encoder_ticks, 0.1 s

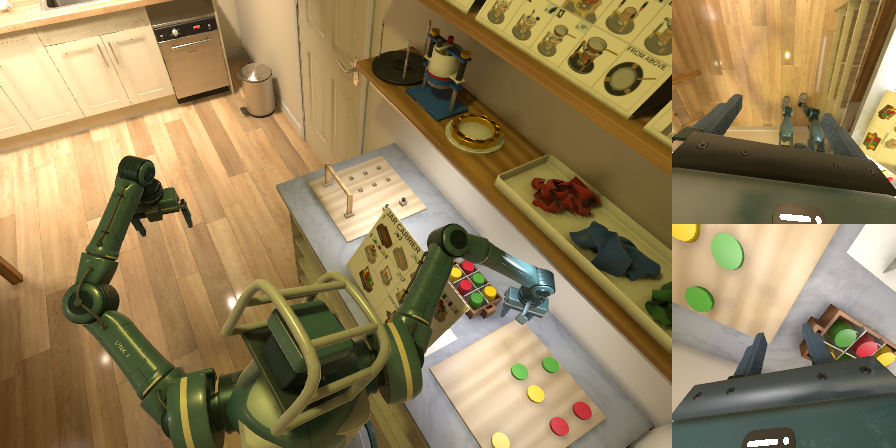R joints 107 38 105 86 73 66 97, 159 -687 124, 0 0 -100, 58 82 0, 51. L joints 114 35 -85 65 100 -115 33, 529 261 419, 0 0 -100, 0 -100 0, 110. Torso joints 473. Base. Camera -218 0 1274, 59 -17 -79, -26 -97 1
3265,2479,3248,3026,2884,2798,3149,51,3342,2448,1082,2784,3191,740,2420,110,473,0,0,2048

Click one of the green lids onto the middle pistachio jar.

3265,2475,3248,3029,2884,2797,3151,51,3339,2447,1080,2776,3189,741,2413,110,473,-32,-16,2032
